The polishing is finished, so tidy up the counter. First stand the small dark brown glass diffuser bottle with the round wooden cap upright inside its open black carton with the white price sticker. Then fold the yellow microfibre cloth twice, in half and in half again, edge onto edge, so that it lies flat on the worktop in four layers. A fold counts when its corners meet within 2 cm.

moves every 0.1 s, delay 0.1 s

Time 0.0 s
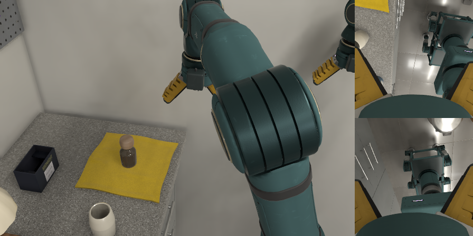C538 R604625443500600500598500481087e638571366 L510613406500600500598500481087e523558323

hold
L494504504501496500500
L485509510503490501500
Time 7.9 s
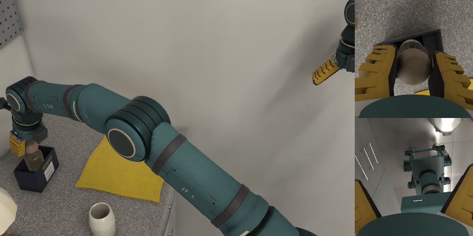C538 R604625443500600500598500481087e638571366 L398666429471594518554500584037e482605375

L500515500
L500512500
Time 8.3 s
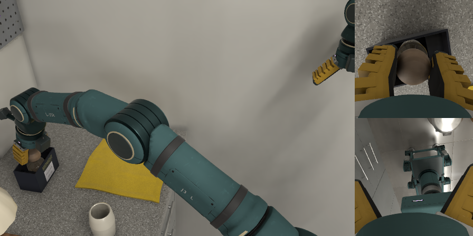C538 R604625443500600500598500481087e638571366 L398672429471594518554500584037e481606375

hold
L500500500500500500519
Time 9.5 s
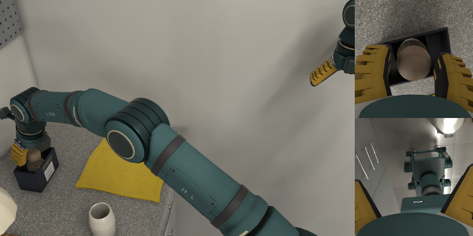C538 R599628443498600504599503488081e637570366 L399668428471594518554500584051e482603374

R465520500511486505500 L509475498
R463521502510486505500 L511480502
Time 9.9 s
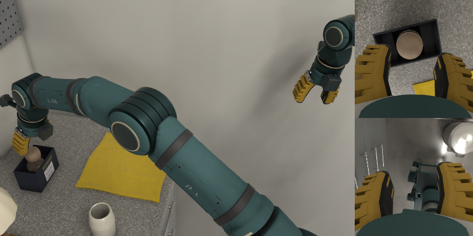C538 R584636444489598517599510508051e634571366 L404659429472594518554500584051e485597372

R455523507511485505500 L522500520499498499500
R456522508510485505500 L523505522499498498500
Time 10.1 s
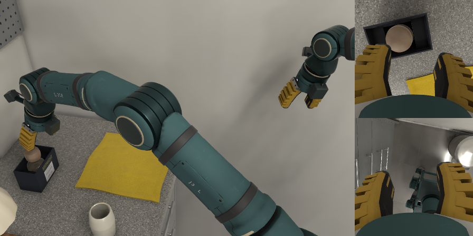C538 R577640445485596522598512517051e632571367 L407659432472594517553500585051e487596373

R456522509511485506500 L524505523499498498500
R456522510511486506500 L524506524499498498500
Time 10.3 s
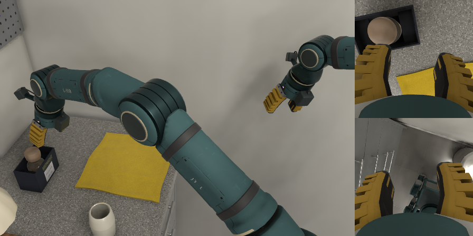C538 R565646447477593528594514531051e628575370 L413660438473595516551500586051e490596377

R456522509511486505500 L524505523499498499500
R455522509511485505500 L524506524499497499500
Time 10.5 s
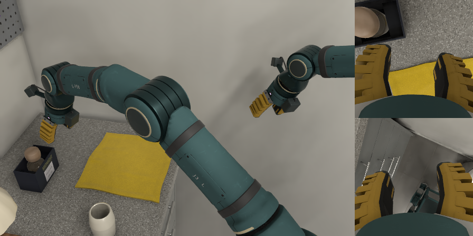C538 R556650449470590532590515542051e624578373 L418661443474595515550500587051e492596380

R456522508511485505500 L525506524499497498500
R457522509510486506500 L524506523499498498500
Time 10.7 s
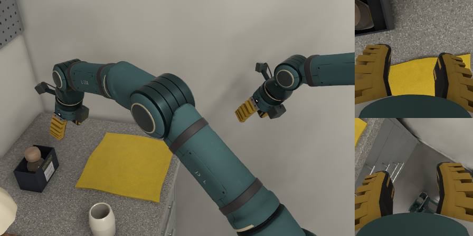C538 R547655450464586535584514552051e620582377 L423663448475596514548500588051e494597383

R456522509510486506500 L524505523499498498500
R456522509511486505500 L524505523
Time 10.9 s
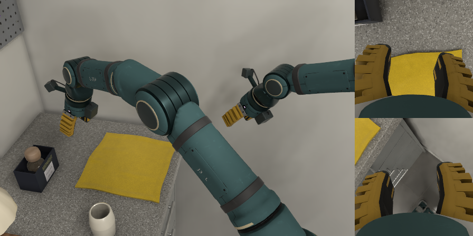C538 R538659452457582537578514561051e616588380 L428664453475596513547500588051e495598385

R455523509511485505500 L525506524499498498500
R456522509511485505500 L523506523499497498500
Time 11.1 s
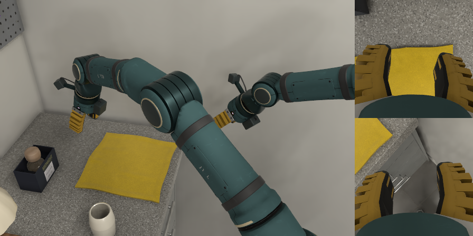C538 R528664453450578538570511570051e612594384 L433665458476596512546500589051e497599388

R456523510511486506500 L523508523
R456524511511486506500 L521513523499498499500
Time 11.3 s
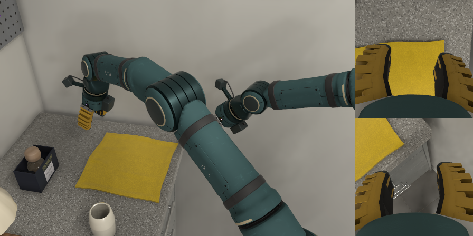C538 R521667455445574538564509576051e610598386 L437666462477597511544500590051e498600390

R458525513510487505500 L518519523
R460526516508489504500 L514528524500499499500
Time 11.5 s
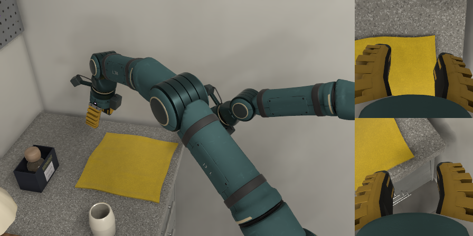C538 R510674457437568537554504584051e604612391 L442670468478597510543500590051e501605395

R465525517506492503500 L509534523
R472523515504495502500 L506532518
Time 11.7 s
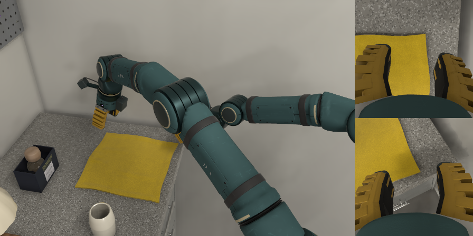C538 R502679460433565536549502587051e599624392 L444677472478597510542500591051e501612399

R481517512503496502500 L503525513
R491509506 L501512506
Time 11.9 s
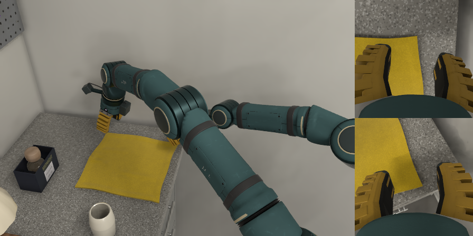C538 R499682463432564535547501588051e596630392 L444681475478597510542500591051e501615401

R497503502 L501504502
hold
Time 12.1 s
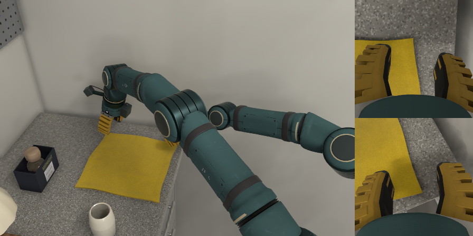C538 R497683463431563535545500589051e593636392 L445684476478597510542500591051e501618402

hold
R497508502501500501500 L500508500
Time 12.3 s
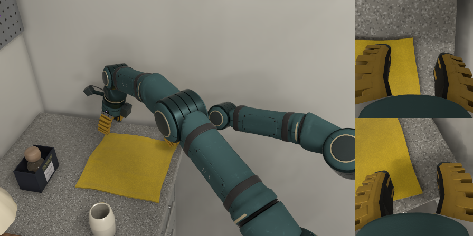C538 R497683463431563535545500589051e593636392 L445683476478597510542500591051e501618402

R494514504 L500515500
R493517503 L499518499
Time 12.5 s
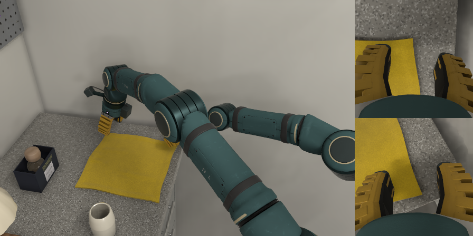C538 R496685464430562535545500589051e593637391 L445685476478597511543500591051e501618402

R495513503500501501500 L499514500
R499511502 L500511499
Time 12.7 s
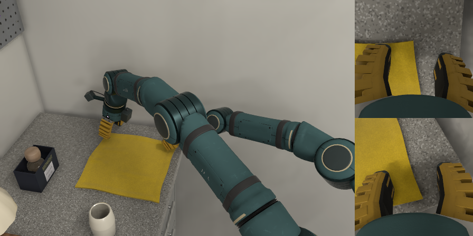C538 R495689465430562536546500589051e589644389 L445690476478597510542500591051e501621403

R500509501 L501509500
R500506500 L500506500
